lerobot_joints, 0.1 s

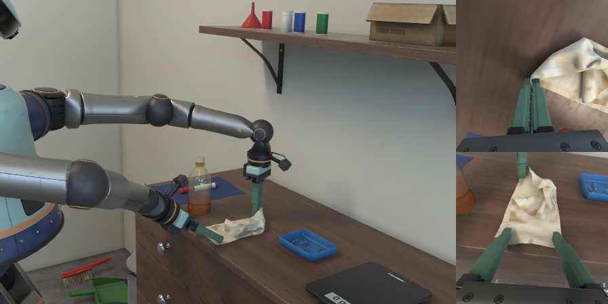R joints 82 -16 -117 74 24 -39 -91, 465 262 16, 56 61 -56, 74 -68 0, 69. L joints 85 41 -96 42 -85 81 -18, 564 426 21, 0 -1 -100, -32 -95 1, 2. Torso joints 306. Camera 727 -935 581, -17 95 -28, 98 19 3
{"right_j1.pos": 82.4, "right_j2.pos": -15.8, "right_j3.pos": -116.5, "right_j4.pos": 73.7, "right_j5.pos": 23.6, "right_j6.pos": -38.8, "right_j7.pos": -91.4, "right_grip.pos": 87, "left_j1.pos": 85.2, "left_j2.pos": 41.2, "left_j3.pos": -96.3, "left_j4.pos": 41.8, "left_j5.pos": -84.6, "left_j6.pos": 81.3, "left_j7.pos": -18.3, "left_grip.pos": 2, "t1.pos": 306.2}

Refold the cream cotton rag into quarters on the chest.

{"right_j1.pos": 82.3, "right_j2.pos": -16.2, "right_j3.pos": -117.0, "right_j4.pos": 73.2, "right_j5.pos": 24.4, "right_j6.pos": -38.7, "right_j7.pos": -91.8, "right_grip.pos": 87, "left_j1.pos": 84.9, "left_j2.pos": 41.2, "left_j3.pos": -96.3, "left_j4.pos": 41.3, "left_j5.pos": -84.6, "left_j6.pos": 81.1, "left_j7.pos": -16.4, "left_grip.pos": 0, "t1.pos": 305.9}
